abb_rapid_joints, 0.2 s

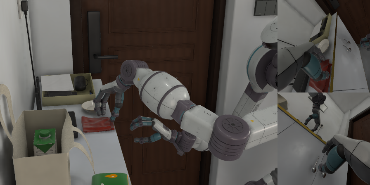R joints 34 29 -25 118 99 43 -87, 738 -215 804, 95 -17 -27, 27 -4 96, 48, tips 21 24 153, 30 92 154, 6 93 154. L joints 119 23 -71 85 68 -67 -1, 888 -64 986, 23 10 -97, -55 83 -5, 47, tips 21 -24 153, 30 -92 154, 6 -91 154. Torso joints 308. Camera 1044 1404 1679, -18 -91 -37, -98 19 1
T_ROB_R: MoveAbsJ [34.5,28.6,-24.9,117.7,99.2,43.1,-86.9], vmax, fine, tool0;
T_ROB_R: g_MoveTo 48.1;
T_ROB_R: Set_thumb [21.4,23.8,153.2];
T_ROB_R: Set_index [29.8,92.0,154.4];
T_ROB_R: Set_middle [5.9,92.7,154.4];
T_ROB_L: MoveAbsJ [119.1,23.4,-70.7,85.1,68.4,-67.0,-0.5], vmax, fine, tool0;
T_ROB_L: g_MoveTo 46.9;
T_ROB_L: Set_thumb [21.3,-24.1,153.1];
T_ROB_L: Set_index [29.8,-91.5,154.4];
T_ROB_L: Set_middle [5.9,-91.4,154.3];
Set_torso [307.7];

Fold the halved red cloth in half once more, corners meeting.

T_ROB_R: g_MoveTo 48.2;
T_ROB_R: Set_thumb [21.4,23.6,153.4];
T_ROB_R: Set_index [29.8,91.8,154.5];
T_ROB_R: Set_middle [5.9,92.5,154.0];
T_ROB_L: MoveAbsJ [118.9,23.4,-70.7,85.0,68.2,-66.9,-0.6], vmax, fine, tool0;
T_ROB_L: g_MoveTo 47.5;
T_ROB_L: Set_thumb [21.5,-23.7,153.2];
T_ROB_L: Set_index [29.8,-91.8,154.5];
T_ROB_L: Set_middle [5.9,-91.6,154.4];
